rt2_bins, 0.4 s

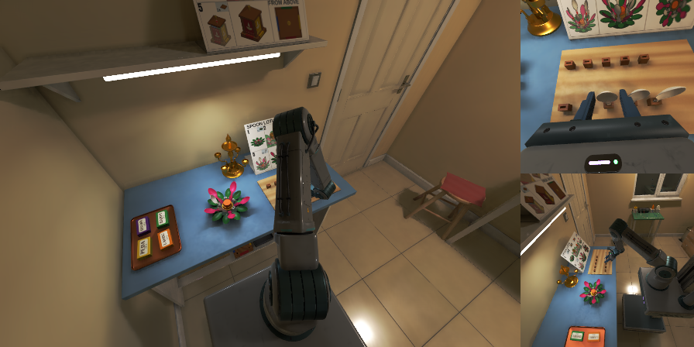R 484 -312 875, 69 2 -73, 4 -100 0, 45. Base. Camera -3 117 1627, 63 -28 -72, -41 -91 0

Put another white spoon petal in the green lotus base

0 130 128 127 128 128 128 152 128 128 128
